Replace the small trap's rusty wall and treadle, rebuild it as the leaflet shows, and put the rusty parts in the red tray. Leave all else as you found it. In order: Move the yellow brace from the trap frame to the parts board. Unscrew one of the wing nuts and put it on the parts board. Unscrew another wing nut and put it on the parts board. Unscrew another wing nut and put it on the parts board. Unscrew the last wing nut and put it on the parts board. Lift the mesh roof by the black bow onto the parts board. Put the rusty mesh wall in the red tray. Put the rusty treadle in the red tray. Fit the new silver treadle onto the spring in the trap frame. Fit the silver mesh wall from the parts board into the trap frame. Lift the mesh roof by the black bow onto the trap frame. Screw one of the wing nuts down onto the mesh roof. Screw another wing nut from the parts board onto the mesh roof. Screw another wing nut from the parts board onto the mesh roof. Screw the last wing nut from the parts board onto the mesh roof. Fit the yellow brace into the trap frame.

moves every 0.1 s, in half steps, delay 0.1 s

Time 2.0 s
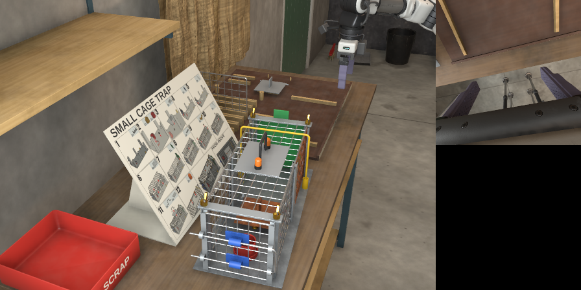C531 R592644576500600500541500591110e668608619

hold
R492492501502500504500e502484496
R478480500503500510500e503460492
R460460500506500515500
R444442502508500521500e486454483
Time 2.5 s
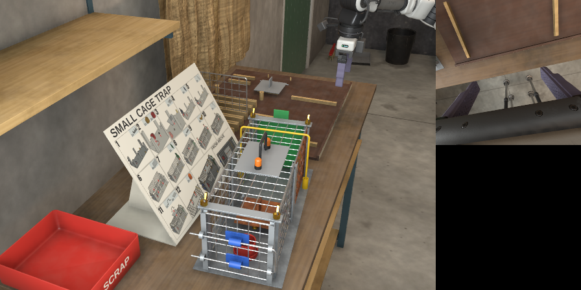C531 R589641576496600501541500591110e668605618

R434434503511500527500
R430430504513500529500
R432434503511500527500e472482485
R440442502511500525500
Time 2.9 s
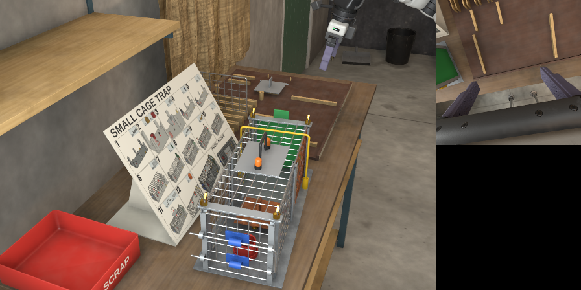C531 R576627577478597510541500591110e665596615

R454454503508500519500
R468464501508500515500
R482478500
R492492501
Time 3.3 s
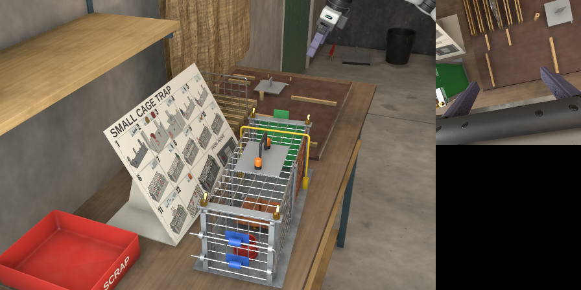C531 R567619577466593515541500591110e661593612

R498498500500500502500
R500500500
hold
B501501500
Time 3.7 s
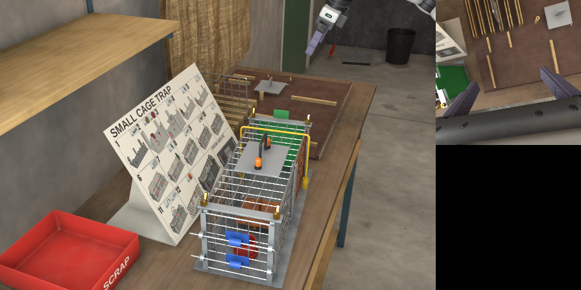C531 R567618577465593515541500591110e661593612

B502505500
B505511500
B508518500
B511523500
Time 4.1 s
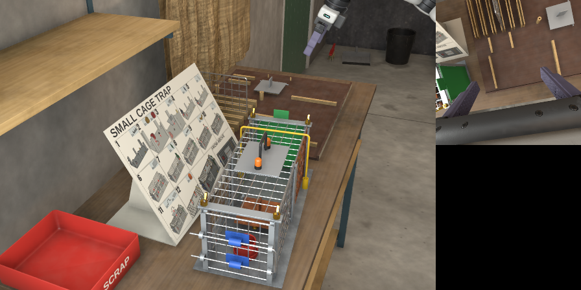C531 R564618575465593515541500591110e659593611

B513528500
B514532500
B516536500
B518539501
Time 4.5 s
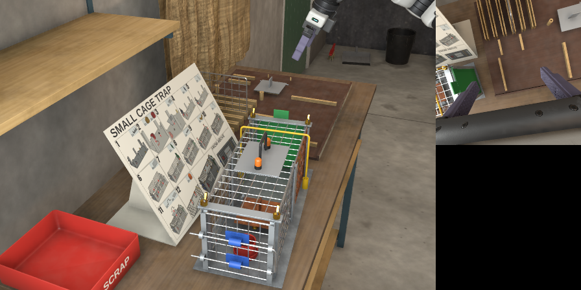C531 R555618567465593515541500591110e650593603

B519541501
B520543500
R500500500 B520545500
B521545500
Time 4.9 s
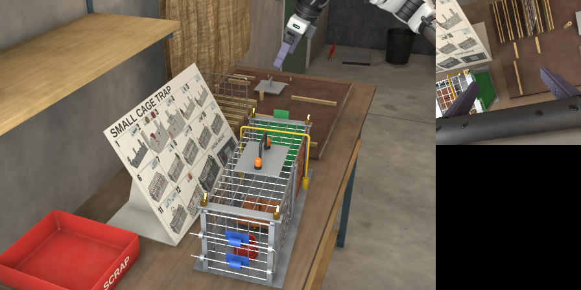C531 R540618554465593515541500591110e636593590

B520545500
B520543500
B519541500
B518538501
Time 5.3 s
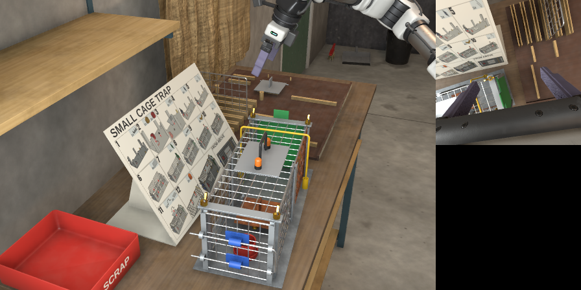C531 R525618541465593515540500591110e621593577

B516535501
B514531500
B512527500
B510522500
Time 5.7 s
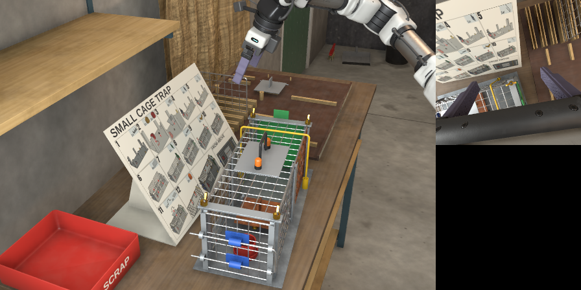C531 R514618530465593515540500591110e609593566

B507516500
B505510500
hold
hold
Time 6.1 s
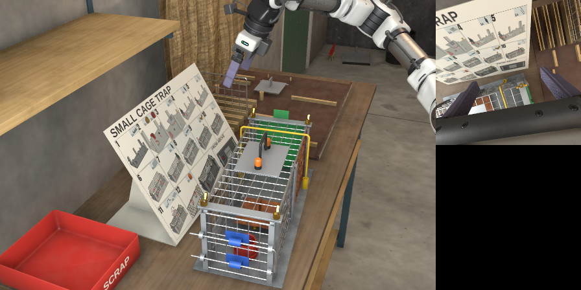C531 R509618526465593515540500591110e603593561

hold
hold
hold
R492506483500500498500
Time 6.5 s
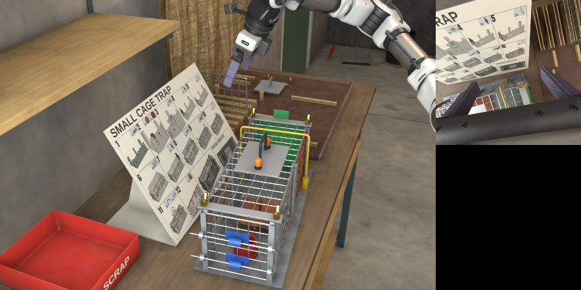C531 R509618526465593515540500592110e603593561

R484510466498500496500
R476518442497500492500
R470524427497500490500
R467528421497500490500
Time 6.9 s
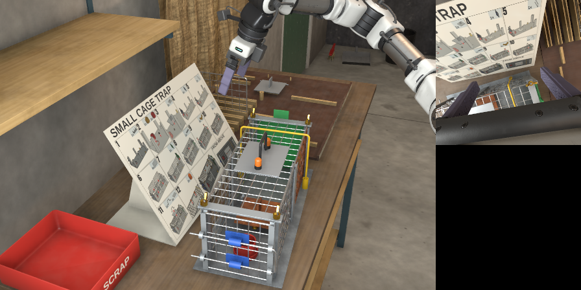C531 R505621518469594514540500591110e597592558

R467528421495500492500
R469528423495500492500
R469528423495500490500
R467526421497500490500
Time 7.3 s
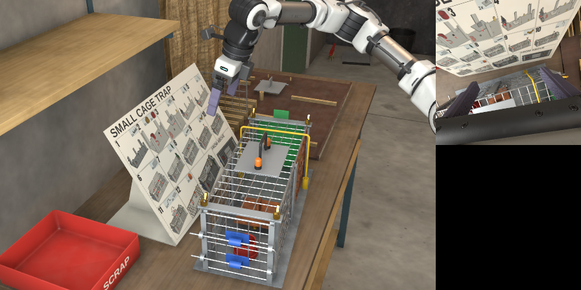C531 R498627502475596511541500591110e584592550

R463526422497500490500
R464524427495500492500
R467522437495500492500
R477516452497500494500
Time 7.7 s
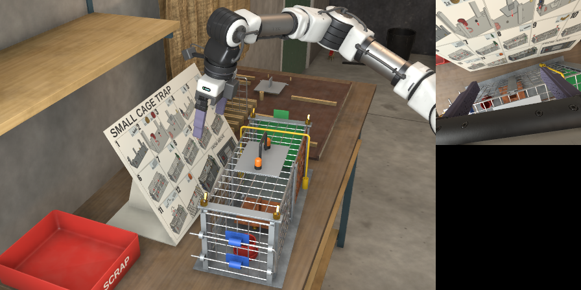C531 R491632486482598508541500591110e571593540

R484512466
R492506483
R497502494498500500500
hold
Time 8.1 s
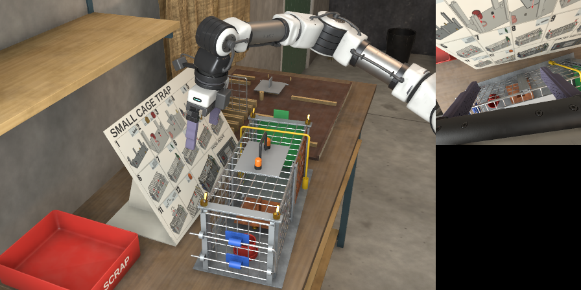C531 R488634480484598508541500591110e565594533

hold
hold
R518496498500500496500
R538492494497500492500
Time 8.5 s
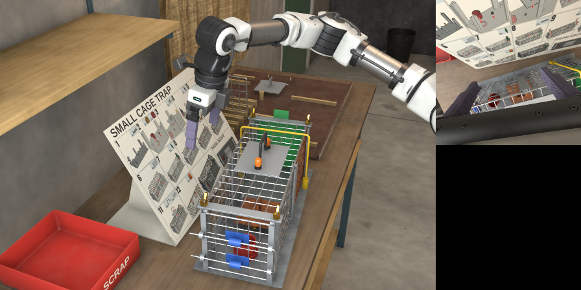C531 R488634480484598507541500591110e565594534

R561488489495500487500
R579486485492500483500
R587486485492500481500
R591484484492500479500
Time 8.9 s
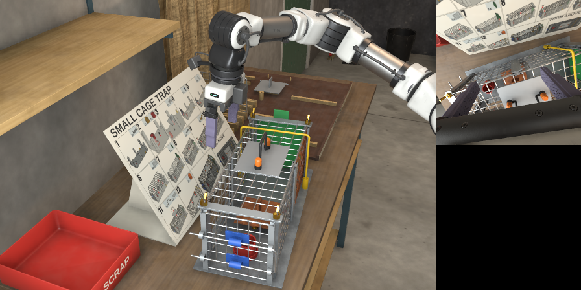C531 R501631478493600503541500591110e568593537

R591486484492500479500
R589486486492500479500
R583486487492500481500
R573486488492500483500
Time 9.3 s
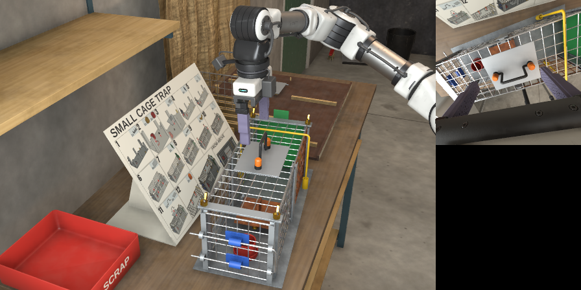C531 R519628475507600497541500591110e572593542

R557490490495500487500
R540494494497500488500
R520496496
hold
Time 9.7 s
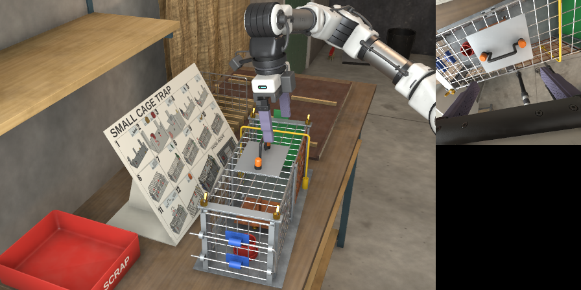C531 R530627473515599494541500591110e575594544

hold
hold
R506502515500498502500
R510504537501496506500
R517504563503496510500
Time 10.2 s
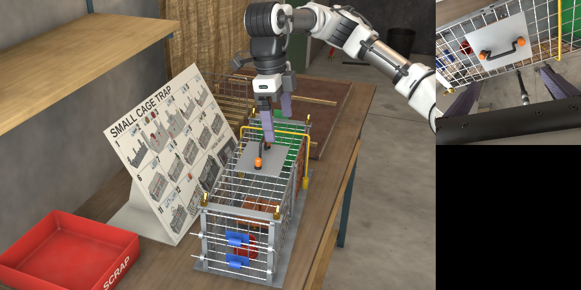C531 R530626474515599494540500592110e576594545

R521504578503494512500
R521504586505494511500e572504551
R521504586505494511500e583484545
R521500578505494511500
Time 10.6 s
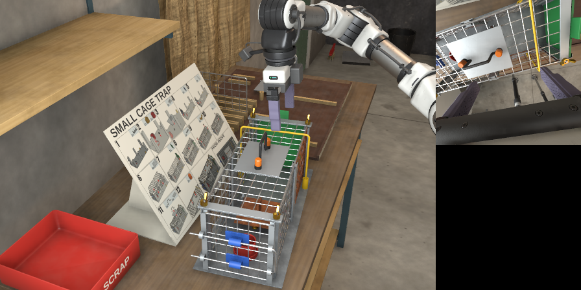C531 R534627488508600496537501593110e587596555

R520500570503494510500e566502533
R514502555503496508500
R508502537502498504500
R504500518502498502500
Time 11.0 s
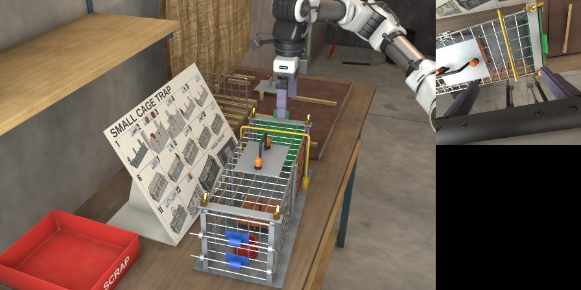C531 R538628503501600499533501594110e601596562

R501500506
hold
hold
R498508500500500500460
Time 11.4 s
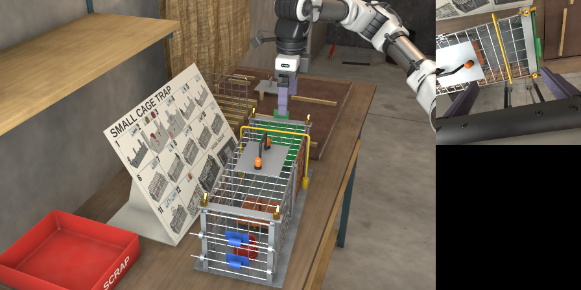C531 R539628505500600500532500595110e603596563

R498518498500500500460
R496528498500500500460
R496534498
R496538498500498500460
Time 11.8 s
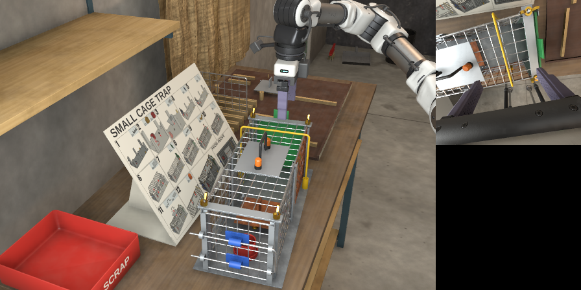C531 R538632505500600500532500595090e603598563

R496538498500498500460
R496536498500498500460
R498534500500500500470
R500526500
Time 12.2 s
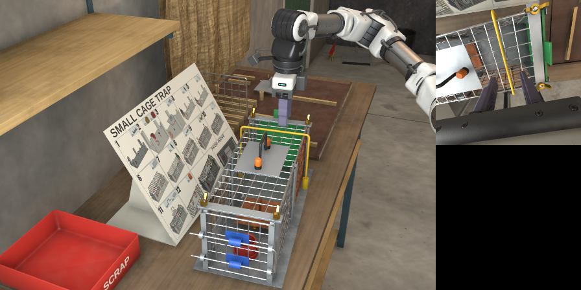C531 R537639505500600500531500595032e602602564

R500516500
R500508498
R500502500500498500500
R500500500
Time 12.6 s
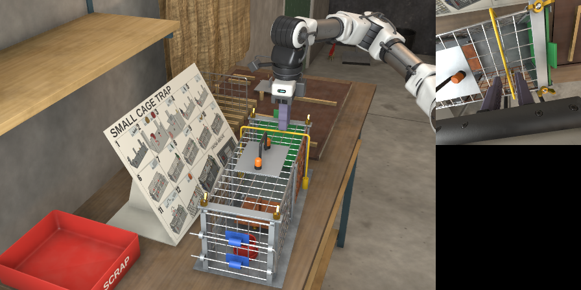C531 R537643504500600500531500595024e602604564

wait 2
R500502500
R500506500
R500508500
R498508500
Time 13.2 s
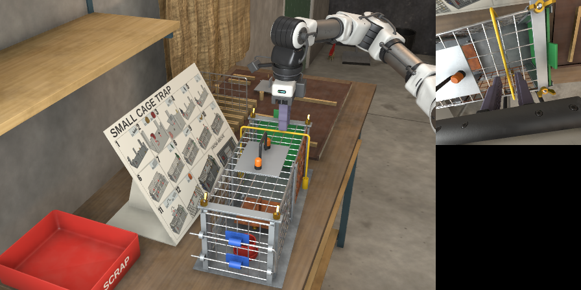C531 R537643504500600500531500595024e602604565

R498506500
R500506500
R500508502
R500508502
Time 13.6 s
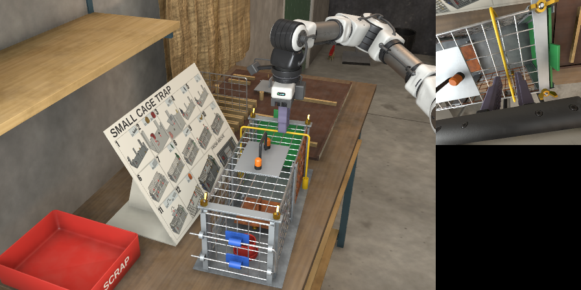C531 R537644504500600500531500595024e602605565

R500508500
R502506498
R502506498
R500506500
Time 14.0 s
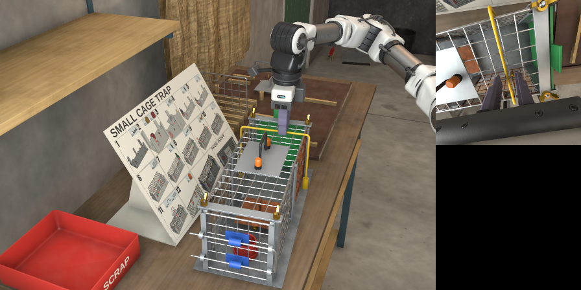C531 R537646505500600500531500595024e602605565

R500508500
R500508500
R500508500
R500500500
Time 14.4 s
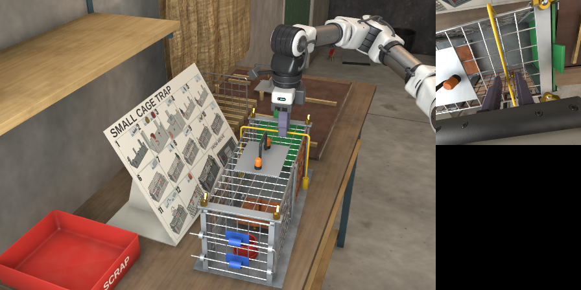C531 R537647504500600500531500595024e602606565

hold
hold
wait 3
R500500500500500500476
hold
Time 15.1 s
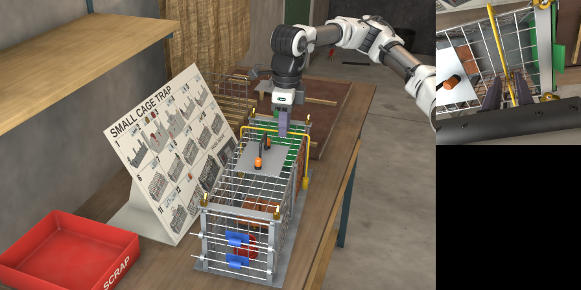C531 R537647504500600500531500595024e602606565

hold
hold
hold
hold
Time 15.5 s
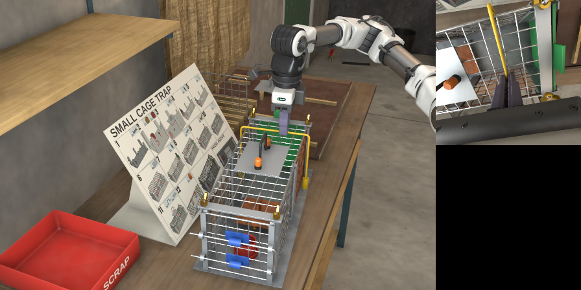C531 R537647504500600500531500595003e602606565

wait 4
R500498502
R500494502e506486499
R500490502e510476497
R500484502e510470495
R500486500e508474495
R500486500
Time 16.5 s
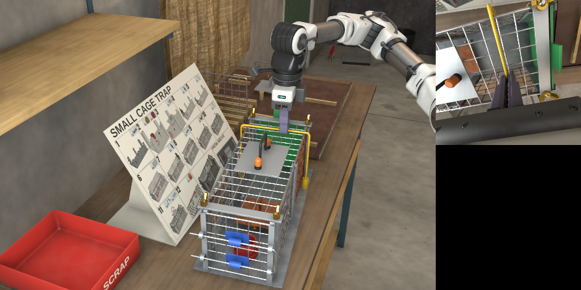C531 R538646505500600500531500595003e603603565

R502488500
R500488502
R500486500
R500486498
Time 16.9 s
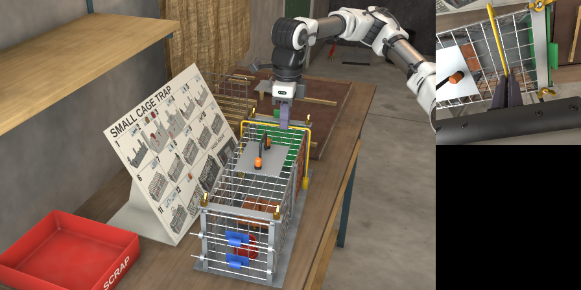C531 R538643505500600500531500595003e604600564

R500486498
R500488500
R500488500
R500488500
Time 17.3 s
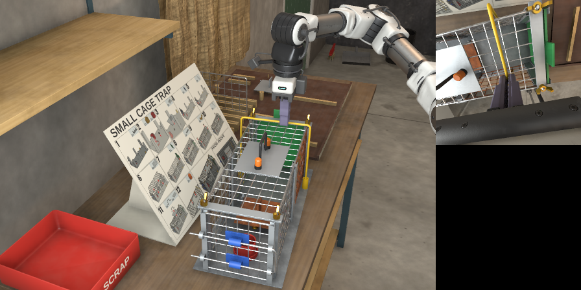C531 R537640505500600500531500595003e604599564

R500488500
R500488500
R500490500
hold
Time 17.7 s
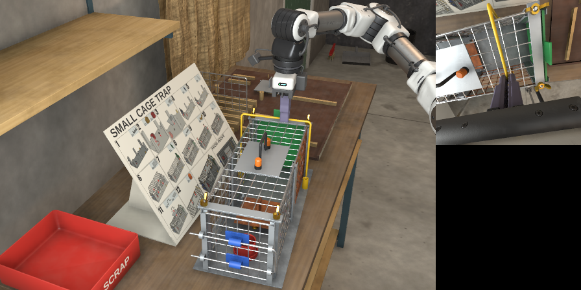C531 R538638505500600500531500595003e604598563

R500498500
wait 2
R500486500
R498472500
R498454500
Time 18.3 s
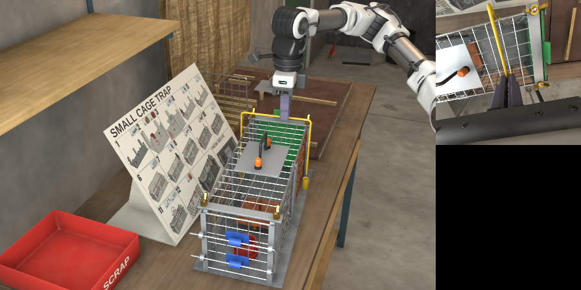C531 R538637505500600500531500595003e604597563

R500442500
R500434500e503464488
R500434502
R500434502
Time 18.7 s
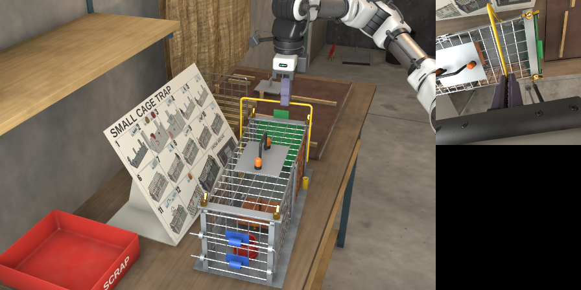C531 R537626505500600500531500595003e604592561

R500436500
R500436500
R500434500
R500438500
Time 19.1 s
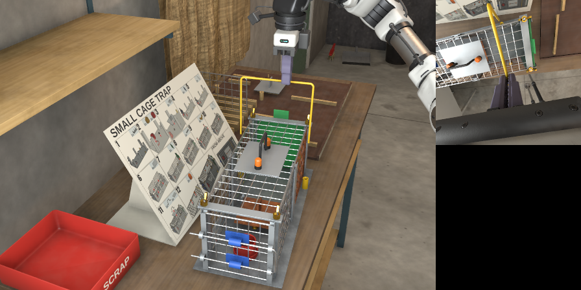C531 R537612505500600500531500595003e603586558

R500446498
R500458500
R500470500
R500486500
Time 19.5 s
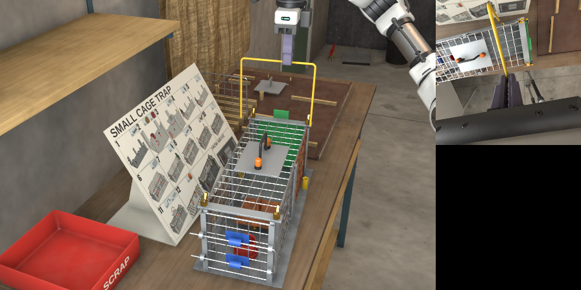C531 R537601505500600500531500595003e602581555

hold
R500500500
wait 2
B502496500
B506489500
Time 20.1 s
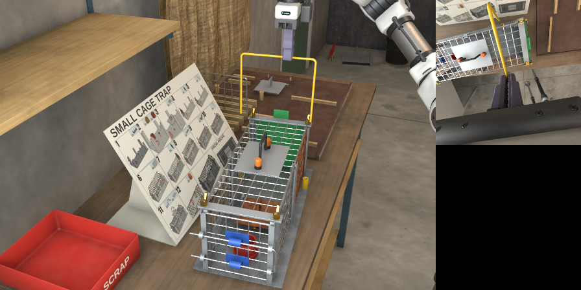C531 R537599505500600500531500595003e602580554

B510481500
B513474499
B516468499
B519463499
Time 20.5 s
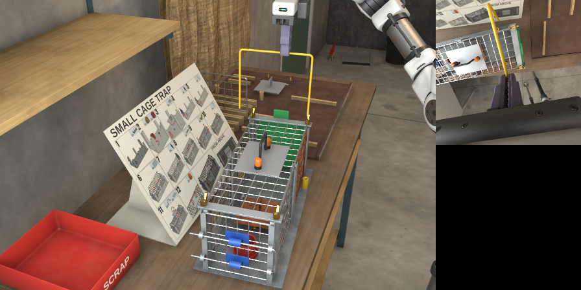C531 R537599514500600500531500595003e601580562

B521460499
B522458499
B522459499
B520461500
